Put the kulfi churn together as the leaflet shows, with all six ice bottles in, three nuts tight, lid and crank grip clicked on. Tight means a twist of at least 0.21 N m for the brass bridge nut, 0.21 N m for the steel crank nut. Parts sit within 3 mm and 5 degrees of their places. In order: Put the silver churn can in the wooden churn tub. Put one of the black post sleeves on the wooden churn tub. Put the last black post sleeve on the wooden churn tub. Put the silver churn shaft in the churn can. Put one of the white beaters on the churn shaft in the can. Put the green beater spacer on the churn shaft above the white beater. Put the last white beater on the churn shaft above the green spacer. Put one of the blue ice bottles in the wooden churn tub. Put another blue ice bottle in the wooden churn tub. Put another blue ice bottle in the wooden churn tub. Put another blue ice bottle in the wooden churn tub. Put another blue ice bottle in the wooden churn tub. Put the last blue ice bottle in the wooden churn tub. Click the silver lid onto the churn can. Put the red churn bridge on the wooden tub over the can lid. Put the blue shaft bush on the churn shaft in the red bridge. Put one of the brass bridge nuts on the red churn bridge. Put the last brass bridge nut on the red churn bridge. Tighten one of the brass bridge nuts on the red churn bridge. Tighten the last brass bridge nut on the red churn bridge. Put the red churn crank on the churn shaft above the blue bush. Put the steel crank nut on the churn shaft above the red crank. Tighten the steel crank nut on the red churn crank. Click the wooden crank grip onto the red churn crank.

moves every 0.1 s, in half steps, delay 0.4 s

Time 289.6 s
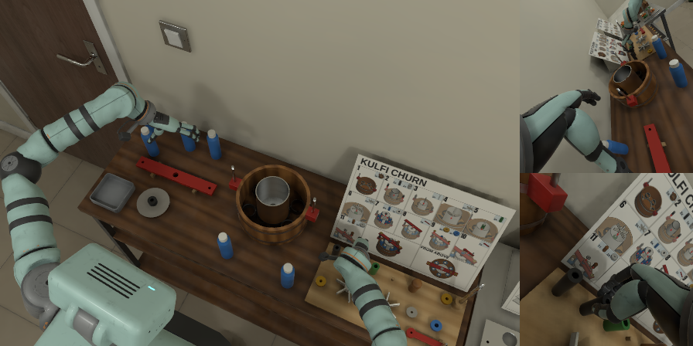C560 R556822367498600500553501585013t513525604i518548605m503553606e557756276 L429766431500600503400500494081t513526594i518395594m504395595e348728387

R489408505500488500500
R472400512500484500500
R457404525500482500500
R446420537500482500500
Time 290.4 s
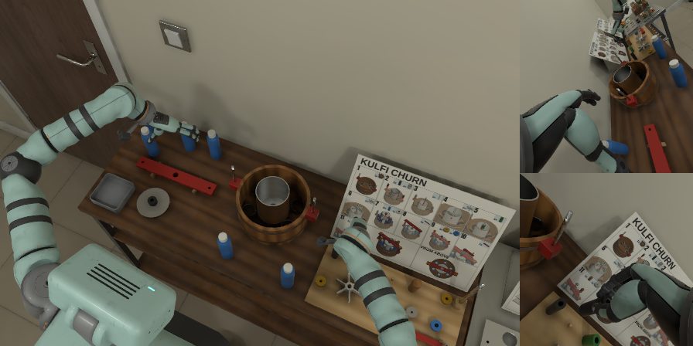C560 R549794372499600501541500591012t513526604i518546605m503553606e559744277 L429766431500600503400500494081t513526594i518395594m504395595e348728387

R416472548502484501500
R414468546501484502500
R414464546500486500500
R414466546502486499500
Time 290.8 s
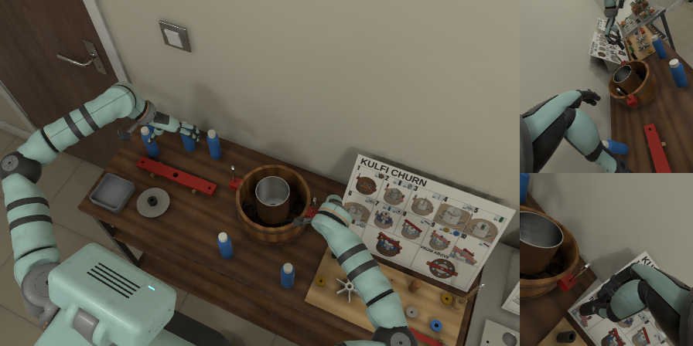C560 R533785384499600499529501596011t513526604i518546605m504553605e556742290 L429766431500600503400500494081t513526594i518395594m504395595e348728387

R416470548502486499500
R419470549500484500500
R417468552501484502500
R418470553502486501500
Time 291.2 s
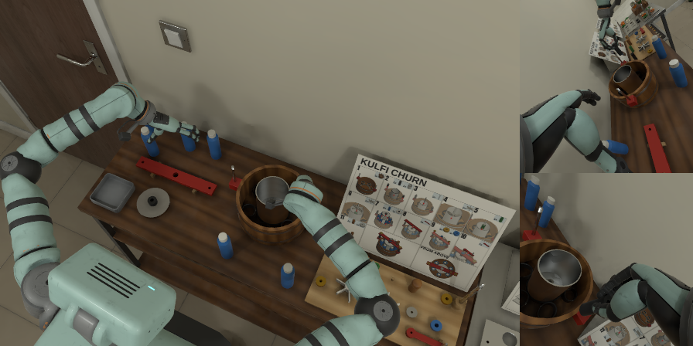C560 R514778395499600499518501598011t513526604i518546605m504553605e549741306 L428766431500600503400500494081t513526594i518395594m504395595e348728387

R417472552502484499500
R416472548502484499500
R415476546502484501500
R417482545502482501500t500511496i500497499
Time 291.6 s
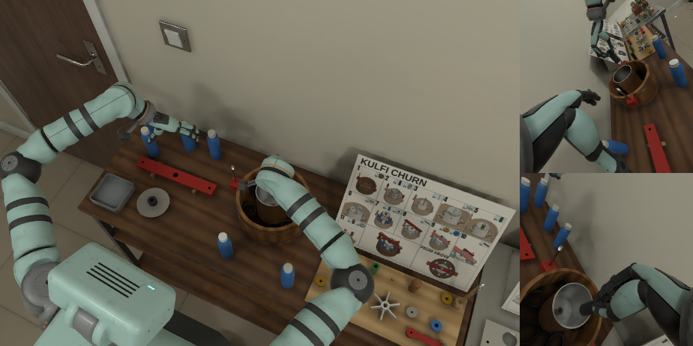C560 R495772407498600499506501600011t513526604i517546605m504553605e537739321 L428766431500600503400500494081t513526594i518395594m504395595e348728387

R430492539502484501500
R454508526504488501500
R477514513
R495508504502498499500
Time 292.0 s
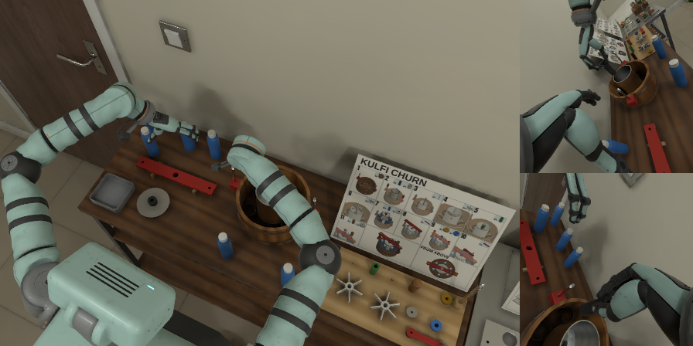C560 R476767418499600498493502600011t514526604i517546605m504553605e521736333 L428766431500600503400500494081t513526594i518395594m504395595e348728387

R501500498
hold
hold
hold
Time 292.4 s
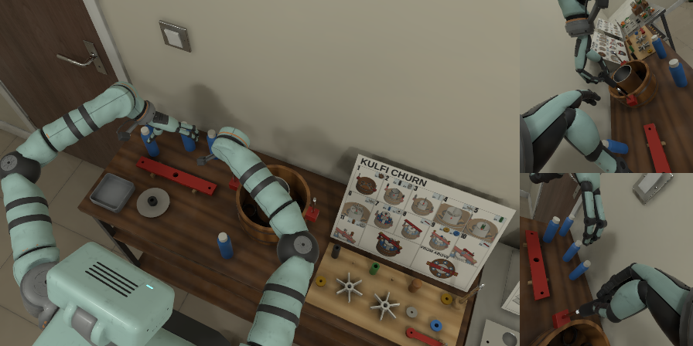C560 R467769424499600499486501599010t514526604i518546605m504553605e510737339 L428766431500600503400500494081t513526594i518395594m504395595e348728387

hold
R503498495
hold
R503496495t499510498m500492497
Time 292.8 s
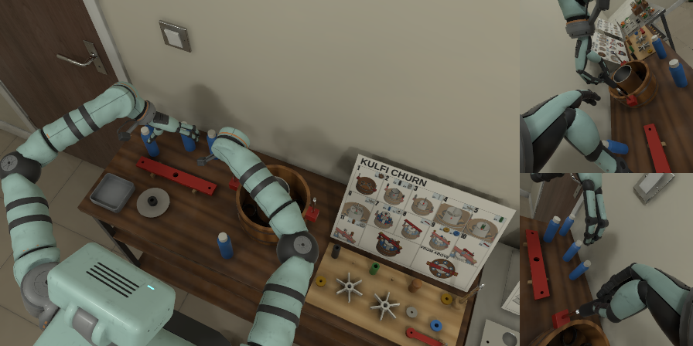C560 R467769424499600499486501599010t514526604i518546605m504553605e510737339 L428766431500600503400500494081t513526594i518395594m504395595e348728387

hold
hold
hold
R499500496502500499500
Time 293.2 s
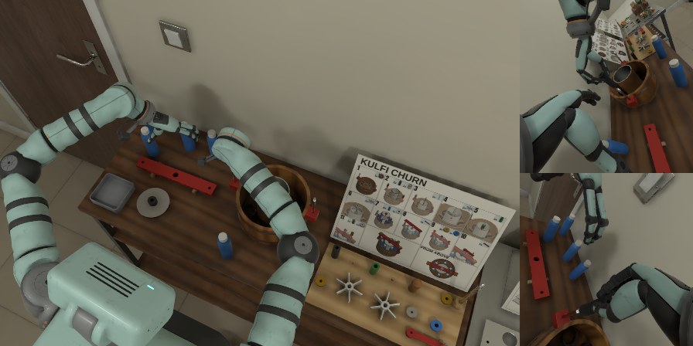C560 R467769424499600499486501599010t514526604i518546605m504553605e510737339 L428766431500600503400500494081t513526594i518395594m504395595e348728387

R497504497503500497500
R495506497505500494500
R494508495505500494500
R497508497505500494500
